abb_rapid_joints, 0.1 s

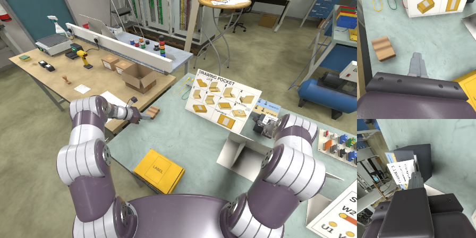R joints 36 39 52 55 -5 -11 94, 551 -536 97, 59 -41 -70, -57 40 -72, 0. L joints 17 47 29 66 -109 -52 -131, 598 180 143, 38 -67 -64, -87 -50 0, 0. Torso joints 795. Base. Head 0 50. Camera 20 0 817, 64 0 -77, 0 -100 0
T_ROB_R: MoveAbsJ [35.7,38.7,51.7,54.9,-4.8,-11.3,94.1], vmax, fine, tool0;
T_ROB_R: g_MoveTo 0.3;
T_ROB_L: MoveAbsJ [17.2,47.3,28.9,66.1,-109.2,-52.4,-130.9], vmax, fine, tool0;
T_ROB_L: g_MoveTo 0.0;
Set_torso [795.2];
Set_base [0.0,0.0,0.0];
Set_head [-0.1,50.0];

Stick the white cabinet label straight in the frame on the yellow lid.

T_ROB_R: MoveAbsJ [35.7,34.6,51.5,58.1,-6.3,-8.6,95.5], vmax, fine, tool0;
T_ROB_R: g_MoveTo 0.0;
T_ROB_L: MoveAbsJ [17.3,47.0,29.0,66.4,-109.1,-52.4,-131.1], vmax, fine, tool0;
Set_head [0.0,50.0];
